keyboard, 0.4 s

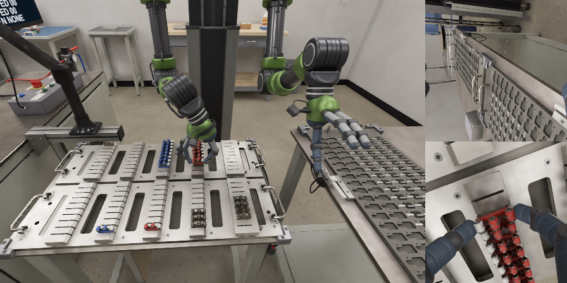R -40 457 507, -11 99 -1, -98 -11 18, 59, tips 0 -27 145, 12 25 150, -12 74 147. L 272 289 335, 6 47 -88, -3 88 47, 126, tips 0 75 145, 12 -74 147, -12 -74 147. Base. Camera 512, 1 61 80, 100 -2 0

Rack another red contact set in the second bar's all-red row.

R> f8 w1 j3 x15
